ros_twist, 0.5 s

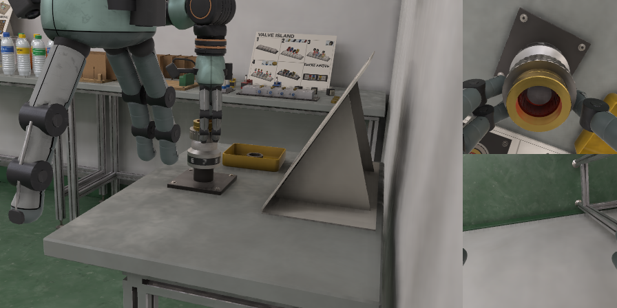R 546 -236 1063, 0 0 -100, 0 100 0, 126, tips 0 -75 146, 12 74 147, -12 74 147. L 361 332 958, 1 0 -100, -47 88 0, 48, tips 0 34 145, 12 -35 146, -12 -29 146. Base. Camera 761 -515 1170, -37 89 -27, 92 39 4

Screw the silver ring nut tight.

right_twist: {linear: {x: 0.000, y: 0.000, z: 0.000}, angular: {x: 0.00, y: 0.00, z: 0.00}}
right_gripper: {position: 0.126}
right_thumb: {thumb_x: 0.000, thumb_y: 0.000, thumb_z: 0.000}
right_index: {index_x: 0.000, index_y: 0.000, index_z: 0.000}
right_middle: {middle_x: 0.000, middle_y: 0.000, middle_z: 0.000}
left_twist: {linear: {x: 0.001, y: 0.002, z: 0.000}, angular: {x: 0.00, y: 0.00, z: -0.01}}
left_gripper: {position: 0.033}
left_thumb: {thumb_x: 0.000, thumb_y: 0.034, thumb_z: 0.017}
left_index: {index_x: 0.000, index_y: -0.029, index_z: 0.010}
left_middle: {middle_x: 0.000, middle_y: -0.019, middle_z: 0.008}
cmd_vel: {linear: {x: 0.000, y: 0.000}, angular: {z: 0.000}}
